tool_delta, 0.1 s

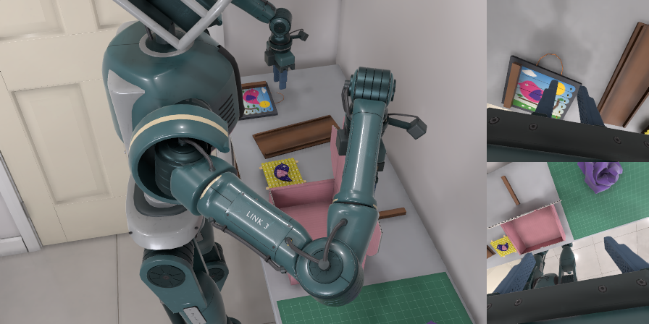R 186 754 730, 0 100 0, 7 0 -100, 110. L 80 1044 1438, 0 100 0, 35 0 -94, 32. Base. Camera 1141, -2 69 72, 100 3 0

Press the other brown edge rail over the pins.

R500500500 L500500500 B500500500
